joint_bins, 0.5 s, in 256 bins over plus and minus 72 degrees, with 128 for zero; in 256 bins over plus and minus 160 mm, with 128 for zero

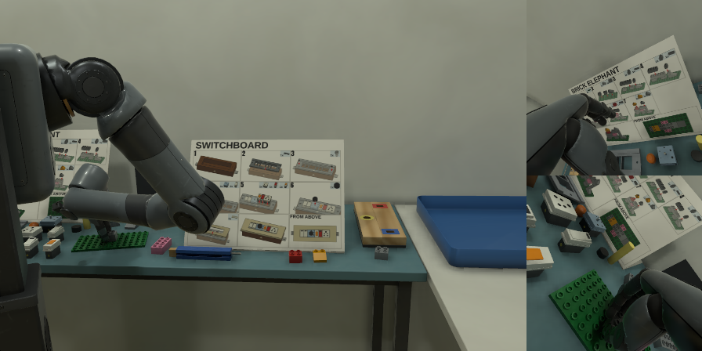R joints -7 38 -36 118 -12 -67 49, 463 -228 787, 5 -19 -98, 100 -3 6, 15, tips 16 34 122, 24 57 122, 6 74 126, -14 43 56. L joints 95 37 -79 82 -114 73 -109, 602 -58 1045, 0 0 -100, -100 0 0, 96, tips 17 13 122, 29 -106 123, 6 -107 125, -18 -107 121. Torso joints 672. Base. Camera -830 -177 1286, 89 -36 -27, -38 -92 -3

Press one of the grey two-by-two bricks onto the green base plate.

128 128 129 130 128 127 128 1 128 130 127 128 127 128 128 127 128 128 128 128 128 128 128 128 128 128 128 255 128 128 128 128 128 128 128 128 128 128 128 128 128 128 128 128
